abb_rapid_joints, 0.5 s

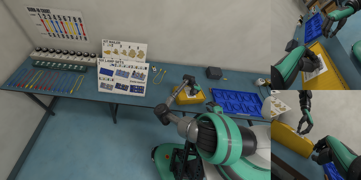R joints 16 45 -75 116 -70 -60 103, 397 -50 869, 74 16 -65, 63 14 76, 15, tips 15 32 124, 21 62 125, 4 62 126, -13 62 121, -28 64 109. L joints 41 32 -42 92 71 -73 -42, 482 74 894, 0 0 -100, -22 98 0, 0, tips 15 -39 125, 21 -54 126, 4 -54 125, -12 -55 122, -28 -57 109. Torso joints 317. Base. Camera -142 527 1746, 58 2 -82, 10 -99 5
T_ROB_R: MoveAbsJ [16.4,44.7,-75.4,116.5,-69.7,-60.4,103.3], vmax, fine, tool0;
T_ROB_R: g_MoveTo 14.8;
T_ROB_R: Set_thumb [14.8,32.1,124.0];
T_ROB_R: Set_index [21.3,61.9,125.3];
T_ROB_R: Set_middle [4.3,61.9,125.5];
T_ROB_R: Set_ring [-12.8,62.3,121.4];
T_ROB_R: Set_little [-27.8,64.1,109.5];
T_ROB_L: MoveAbsJ [40.7,31.7,-42.4,91.8,71.3,-72.7,-42.1], vmax, fine, tool0;
T_ROB_L: g_MoveTo 0.0;
T_ROB_L: Set_thumb [14.9,-39.3,124.5];
T_ROB_L: Set_index [21.3,-54.0,125.6];
T_ROB_L: Set_middle [3.9,-54.3,125.2];
T_ROB_L: Set_ring [-12.3,-55.1,121.7];
T_ROB_L: Set_little [-27.8,-57.0,109.0];
Set_torso [317.4];
Set_base [0.0,0.0,0.0];

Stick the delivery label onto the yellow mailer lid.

T_ROB_R: g_MoveTo 15.3;
T_ROB_R: Set_thumb [14.7,32.0,124.0];
T_ROB_R: Set_index [20.7,61.9,126.1];
T_ROB_R: Set_middle [4.3,61.8,125.6];
T_ROB_R: Set_ring [-12.6,62.7,122.1];
T_ROB_R: Set_little [-27.0,63.9,109.4];
T_ROB_L: MoveAbsJ [39.0,33.1,-42.4,95.6,70.6,-72.5,-39.9], vmax, fine, tool0;
T_ROB_L: Set_thumb [15.0,-39.0,124.6];
T_ROB_L: Set_middle [3.9,-54.7,125.6];
T_ROB_L: Set_ring [-12.3,-55.6,121.7];
T_ROB_L: Set_little [-27.0,-56.5,109.0];
